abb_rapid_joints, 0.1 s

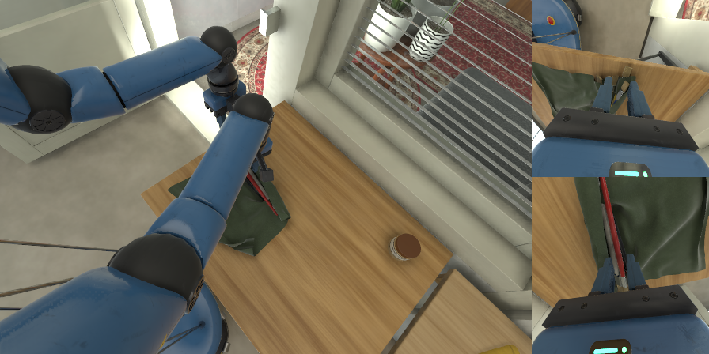R joints -30 25 58 0 -83 -54, 510 37 59, 0 1 -100, -99 10 0, 25. L joints -2 20 70 8 -90 -88, 551 166 77, -1 -14 -99, 100 0 -1, 30. Torso joints 785. Base. Camera 293 -200 679, 35 27 -90, 76 -65 9
T_ROB_R: MoveAbsJ [-30.2,25.2,58.1,0.4,-83.2,-53.9], vmax, fine, tool0;
T_ROB_R: g_MoveTo 25.0;
T_ROB_L: MoveAbsJ [-2.3,19.5,69.8,7.9,-89.5,-87.8], vmax, fine, tool0;
T_ROB_L: g_MoveTo 29.5;
Set_torso [785.1];
Set_base [0.0,0.0,0.0];

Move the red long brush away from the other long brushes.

T_ROB_R: MoveAbsJ [-30.7,26.2,55.9,0.4,-82.0,-53.1], vmax, fine, tool0;
T_ROB_R: g_MoveTo 20.0;
T_ROB_L: MoveAbsJ [-2.1,20.9,67.2,7.8,-88.2,-88.2], vmax, fine, tool0;
